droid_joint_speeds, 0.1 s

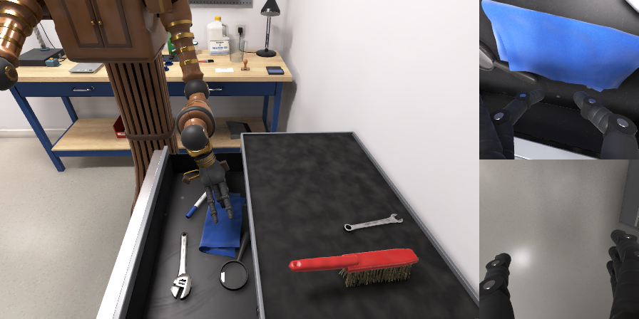R joints 54 0 62 0 -115 -90, 700 -237 315, 0 0 -100, 0 100 0, 126, tips 0 -75 145, 23 74 147, 0 74 147, -23 74 147. L joints 16 13 81 -8 -85 -4, 585 426 95, 19 37 -91, -98 6 -18, 39, tips 0 29 145, 23 -103 129, 0 -27 147, -23 -99 133. Torso joints 906. Camera 1132 428 708, -77 6 -63, 5 100 2

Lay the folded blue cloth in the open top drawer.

[-0.01, 0.00, 0.03, 0.00, -0.01, 0.00, 0.00, 0.000, 0.000, 0.000, 0.000, 0.000, 0.000, 0.000, 0.000, 0.000, 0.000, 0.000, 0.000, 0.28, 0.00, -0.21, 0.25, -0.14, 0.05, 0.64, 0.000, 0.000, 0.000, 0.000, 0.000, 0.000, 0.000, 0.000, 0.000, 0.000, 0.000, 0.000, 0.000]
